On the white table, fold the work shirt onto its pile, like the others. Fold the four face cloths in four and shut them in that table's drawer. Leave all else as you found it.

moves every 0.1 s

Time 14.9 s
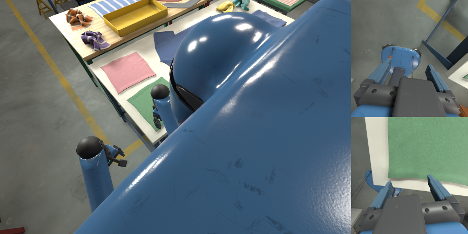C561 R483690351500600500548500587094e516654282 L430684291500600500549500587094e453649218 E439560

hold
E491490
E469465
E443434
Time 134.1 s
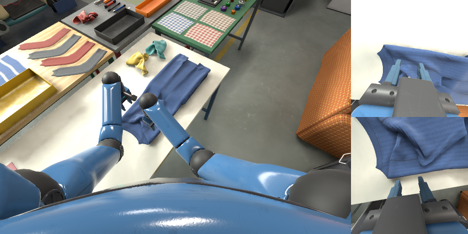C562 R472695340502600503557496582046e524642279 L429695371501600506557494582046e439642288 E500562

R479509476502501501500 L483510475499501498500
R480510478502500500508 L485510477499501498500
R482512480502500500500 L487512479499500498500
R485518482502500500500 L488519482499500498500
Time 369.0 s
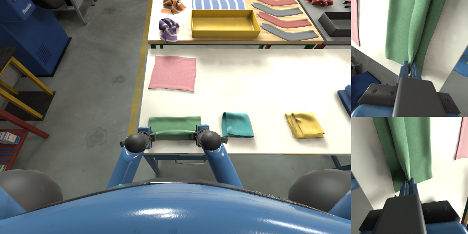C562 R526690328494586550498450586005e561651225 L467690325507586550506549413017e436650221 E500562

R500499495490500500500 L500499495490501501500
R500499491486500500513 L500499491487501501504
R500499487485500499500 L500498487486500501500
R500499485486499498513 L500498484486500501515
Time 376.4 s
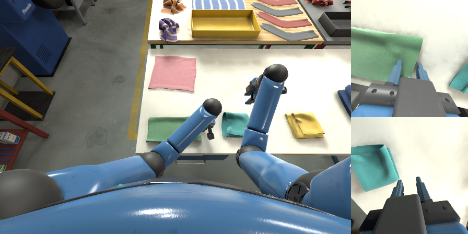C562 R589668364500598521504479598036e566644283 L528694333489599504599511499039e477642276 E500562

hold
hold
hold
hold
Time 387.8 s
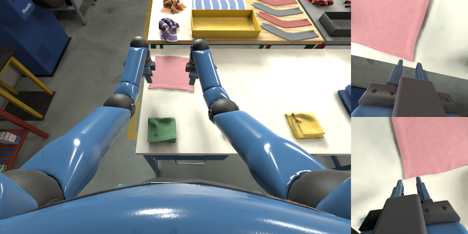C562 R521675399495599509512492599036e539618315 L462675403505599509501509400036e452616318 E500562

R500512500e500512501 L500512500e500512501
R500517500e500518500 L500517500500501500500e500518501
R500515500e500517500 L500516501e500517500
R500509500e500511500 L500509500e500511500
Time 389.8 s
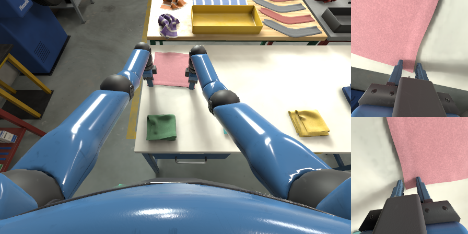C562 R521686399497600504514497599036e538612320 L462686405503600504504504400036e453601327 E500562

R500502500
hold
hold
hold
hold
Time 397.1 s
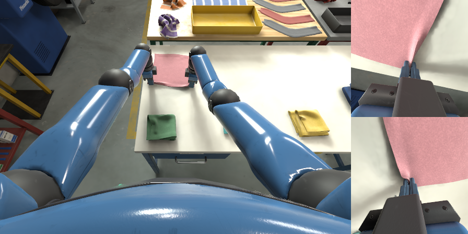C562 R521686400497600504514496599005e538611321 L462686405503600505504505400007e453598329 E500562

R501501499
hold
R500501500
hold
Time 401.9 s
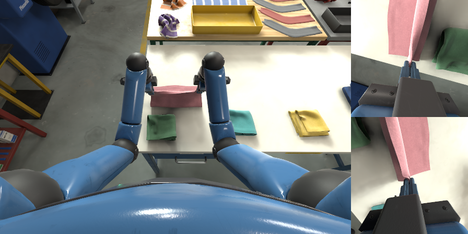C562 R528662373493598518501482598004e544640291 L468662371507598518501518402006e453641290 E500562

R500510522491500500500 L500511522491501500500
R500512520491499500500 L500513520491500500500
R500516519491499500500 L500515519491500500500
R500518517490500500500 L500518517491500500500
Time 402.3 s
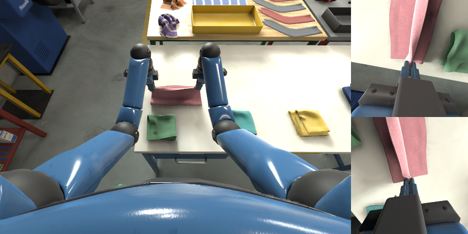C562 R528667381493600505500495600004e544631304 L468668379507600505500505400006e453632303 E500562

R500520515490500500500 L500520515490500500500
R500521513491500500500 L500521513490501500500
R500522511491500500500 L500521511491501500500
R500518507493500500500 L500518507493500500500
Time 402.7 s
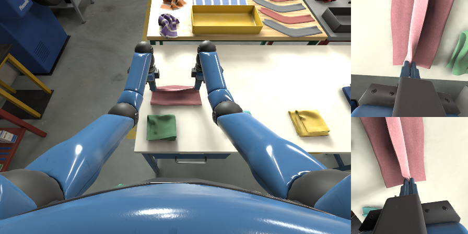C562 R527678388493599488500512599004e543618316 L468678386507599487499487401006e454620314 E500562

R501513504495500500500 L500513503495500500500
R501507501 L500507501
hold
hold
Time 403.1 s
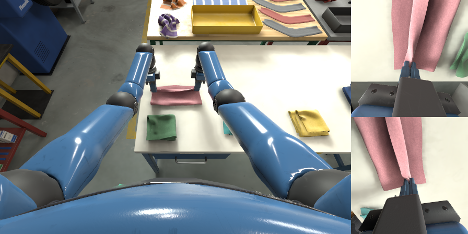C562 R528682389493598484500516599004e543612321 L468682387507598482499483402006e454614319 E500562

hold
R499500495499499500500 L500500496
R499501492499499500516 L500501492500499500513
R500500495502500500500 L500500494503499500500
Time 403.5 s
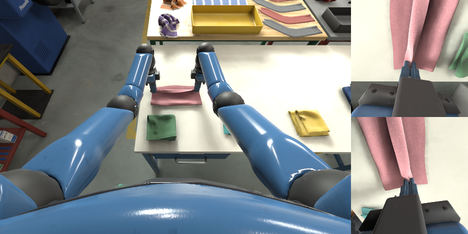C562 R527682388493598483499517599004e542615319 L468682386507598483499483401006e454617317 E500562

R500498501505500500518 L500498501506499500515
R500499509509500500500 L500499509509500500500
R500499516512501500500 L500499516513500501516
R501499521513501500500 L500499521514499501500
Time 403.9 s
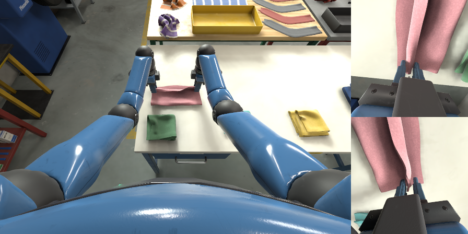C562 R527682392493600496500504600022e543620315 L468682390506600497500497400022e454623312 E500562

R501499522513500500500 L500499523513499500500
R500498520512500500500 L500498520511500500500
R500497516510501500500 L500497515509500500500
R500493510506500500500 L500493509506500500500
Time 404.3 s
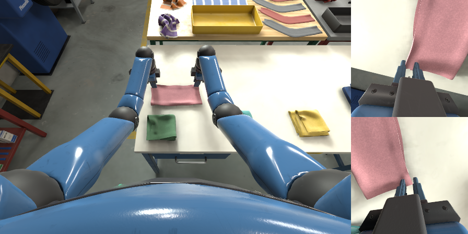C562 R528681400493599514500486599022e543622313 L468681398506599514501514401022e454624311 E500562

R500489504502500500504 L500489504503500500503
R500484502501500500500 L500484502
R500481501501500500505 L500481502501500500504
R500482500 L500482501
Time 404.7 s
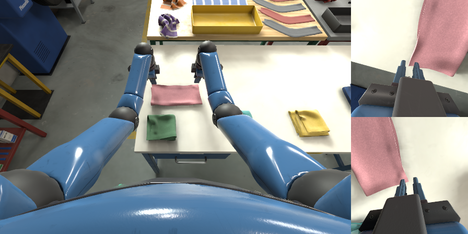C562 R528674402493598516500484599022e543622313 L468674400506598517501517402022e454624311 E500562

R500486500 L500486500
R500492500 L500492500
hold
hold
hold
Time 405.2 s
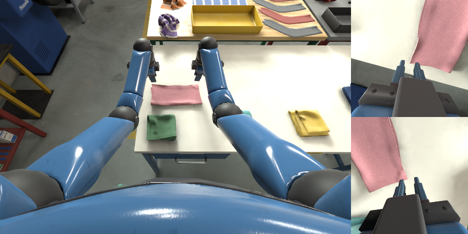C562 R528671402493598516500484599027e543622314 L468671400506598517501517402026e454624311 E500562

hold
R506498499501504501500 L505498498500496499500
R513497498500509502505 L511498497500491499505
R520496497500513502500 L518498496501487499500
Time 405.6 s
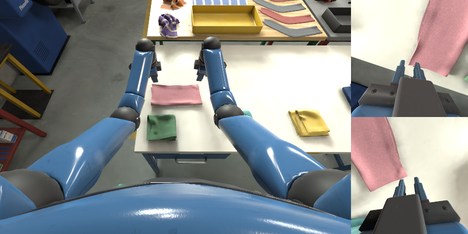C562 R532670401493598517510484598027e545623313 L472670399506598518510518402026e455624311 E500562

R525494496500516503504 L523497495501484498503
R528494495500518504500 L524497494501482498500
R527494495500518504500 L524497494501482498500
R526494495499518503500 L524498494500482498500
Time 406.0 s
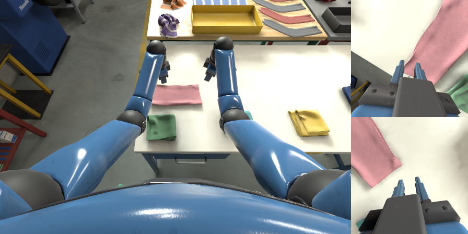C562 R543667400492598519537485592031e550626310 L482669397503598521537518409029e460626308 E500562

R526495494499518503503 L523499494500482498503
R526496494500518503500 L524499494501482498500
R527496494500518503506 L525499494501482498505
R526496493499518504500 L524499494501482498500
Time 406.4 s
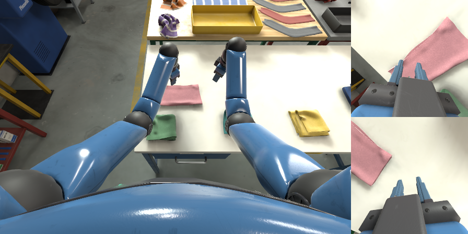C562 R555665397493598521562488578037e555628308 L493669394500597522562518423034e466625307 E500562

R525497493499518504500 L524499494501482498500
R525497493499518504500 L525500494501483498500
R525497493498517505505 L525500494502483497500
R525497492498517505500 L524501494503483497500
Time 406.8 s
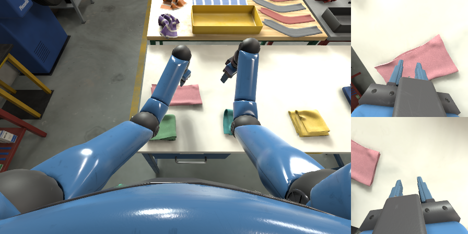C562 R567664394491597521581495558042e560630306 L504669392497597525581517443034e472624306 E500562

R525497491498518505500 L525502493502484497505
R524497491498517505500 L525502493502484498500
R524497491498517505505 L525502493503483498503
R524498490498518505500 L525503493503483497500
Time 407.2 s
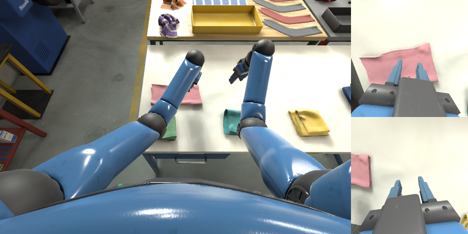C562 R578663390489597520594503533047e566630304 L515670389494596527593515467038e478623304 E500562

R524498490498517505500 L525503493503484497500
R523498490498517506500 L525503494503484497500
R522498490499517505504 L525504493502484497500
R518499492499514504500 L520503494502487498500
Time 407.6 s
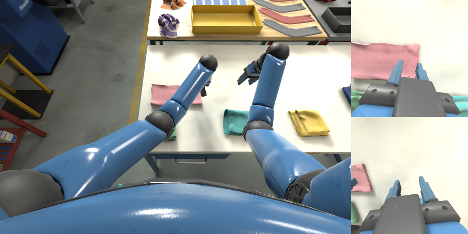C562 R587662386487597521599511511051e571631302 L525672386491595529599512488037e485619303 E500562

R513499494499510503500 L514502496501491499500
R507499496 L507501498501496499505
hold
R499500500500500500500 L499500500500500500500
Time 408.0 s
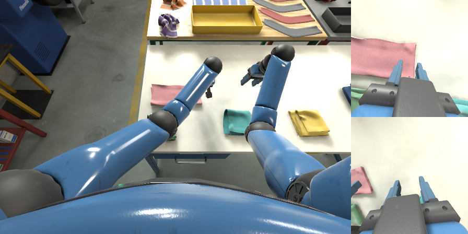C562 R590662384486597521599514502051e573632301 L529673385490595530599511497040e488617303 E500562

hold
L500500500500500500497
hold
hold
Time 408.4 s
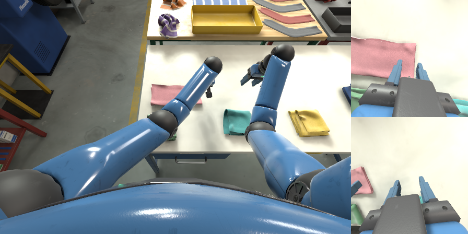C562 R590662384486597521599514501051e573632301 L529673385490595529599512497039e488617303 E500562

hold
L500503499500498499500
L500508499500497499500
L500513500500495499500
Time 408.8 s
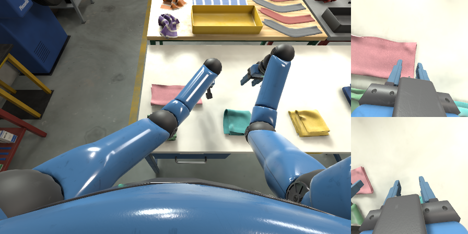C562 R590662384486597521599514502051e573632301 L529675385490595529599511500039e488617303 E500562

L500515500501494498500
L500516500501495498500
L500516500
L500513500500499500500
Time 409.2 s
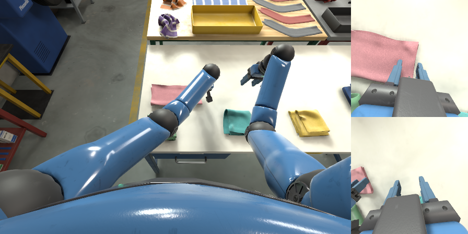C562 R590662384486597521599514502051e573632301 L529683385490595529599509506039e488616304 E500562

L500509499
L500504499
hold
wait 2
L500501500
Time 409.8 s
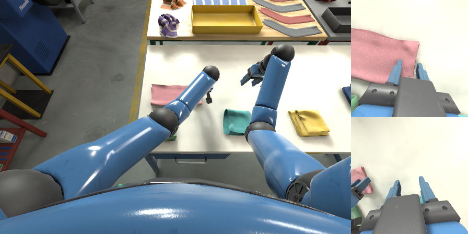C562 R590662384486597521599514502051e573632301 L529685385490595529599509507039e489615304 E500562

hold
L499501501
hold
L500501500
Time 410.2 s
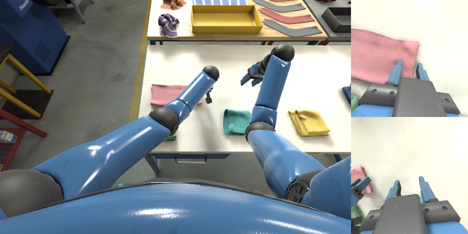C562 R590662384486597521599514502051e573632301 L529685385490595529599509507039e489615305 E500562

L500502500500500500490
L500502500500500500490
L500501500500500500480
hold
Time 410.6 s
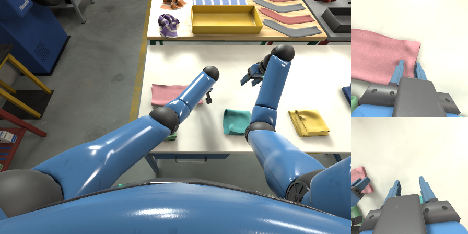C562 R590662384486597522599514502051e573632301 L529685386489595529599509507029e489614305 E500562

L500502500
hold
L500503500
L500503500
